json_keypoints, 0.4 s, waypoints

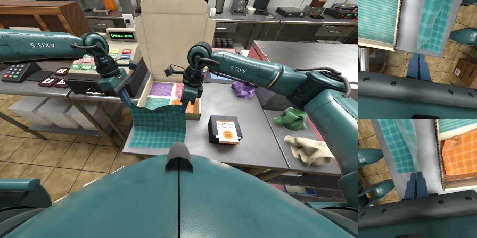R 434 -17 138, -11 21 -97, 99 -10 -13, 2. L 459 209 151, -15 -19 -97, -99 10 14, 2. Base. Head 0 52. Camera 104 0 496, 62 0 -79, 0 -100 0
{"right": {"points": [447.3, -41.8, 254.5, 423.2, -15.7, 139.3, 444.8, -17.9, 136.4]}, "left": {"points": [477.7, 232.3, 267.2, 448.4, 210.2, 152.4, 470.0, 208.1, 149.4]}, "base": [0.0, 0.0, 0.000], "head": [0.001, 0.908]}

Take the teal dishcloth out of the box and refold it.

{"right": {"points": [452.1, -42.9, 245.4, 436.8, -17.0, 128.8, 456.9, -19.0, 127.5]}, "left": {"points": [481.8, 231.8, 257.5, 461.0, 208.9, 141.2, 481.1, 206.9, 139.7]}, "head": [-0.002, 0.906]}
